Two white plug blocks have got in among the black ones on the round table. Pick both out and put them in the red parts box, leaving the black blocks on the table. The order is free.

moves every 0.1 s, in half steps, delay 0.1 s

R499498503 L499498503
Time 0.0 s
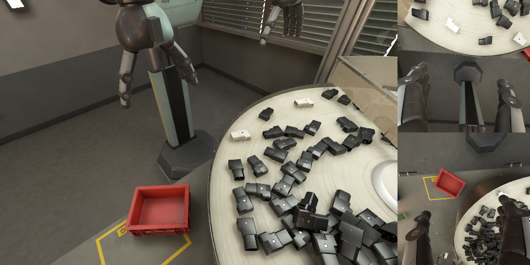C544 R476547333500600500580500560126t500425645i523574647m500574647r477574647e417456378 L561549409500600500420500440126t500576645i523426647m500426647r477426647e579466480

Ri500503499r500503499
Ri500511495r500511495
Ri500520489r500520489
Ri500519489r500519489
Ri500516489r500516489
Ri500511491r500511491
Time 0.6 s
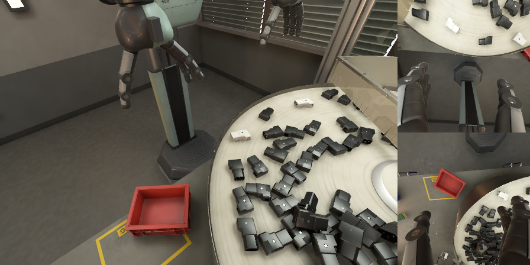C544 R476547333500600500580500560126t500424645i523595635m500574647r477595635e417456378 L561549409500600500420500440126t500576645i523426647m500426647r477426647e579466480

Ri500507494r500507494
hold
hold
R485488497497502499500t500504500m500496500 L507500517
R462474484493506499500t500507500m500493500 L517498536e510486531
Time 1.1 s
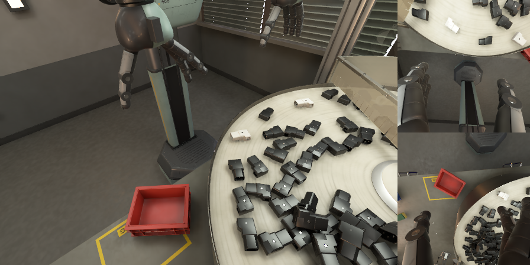C544 R475546333500600500580500559126t500425645i523602629m500572647r477602629e416455379 L562549410500600500420500440126t500576645i523426647m500426647r477426647e580467481

R436462476490508499500t500510500m500491500 L531496556e511468553
R416456475489510497500t500510500m500490500 L539496575e511458569
R404454475488514495500t500509500m500490500 L544498588e516472580
R400456475486514496500t500508499m500490499 L549498594e525492587
R399460478488514495500t500506499m500489499 L551500593e528508588
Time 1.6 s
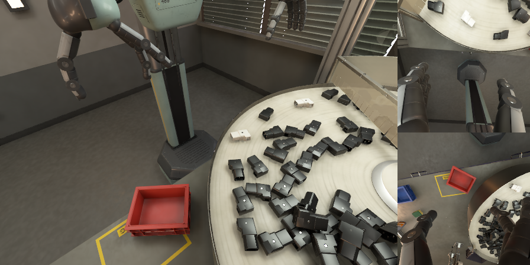C544 R455536325503599490586502551102t500438646i523602629m500558647r477602629e401453382 L571549427500600500420500440126t500576645i523426647m500426647r477426647e583459496

R402466483489514492500t500506500m500489500e423496535 L552502590e527514586
R399476491491514491500t500507500m500489500e422492545 L545502582e520516578
R401484502492512490500t500508500m500489500e421502548 L532498567e512512560
R407498510494510489500t500509500m500489500e422512545 L520496544
R420510512495508487500t500509500m500495500e425528539
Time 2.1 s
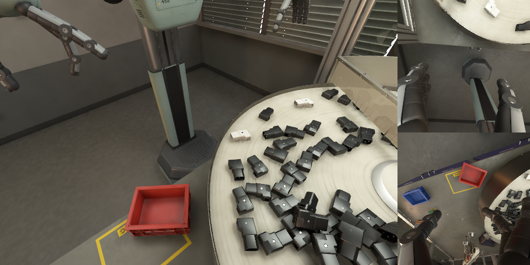C544 R426530323511598481592498540073t500449645i523602629m500540646r477602629e372455396 L583549448500600500420499440126t500576645i523426647m500426647r477426647e589463521

R438520516497506486500t500509500m500495500 L499498503
R454528521499504487500t500509500m500496500e430568518
R474532523499500487500t500508499e440576508
R491536525500496484500t500500499m500499500
R510536526500494484500t500507499i500498502m500487498r500498502
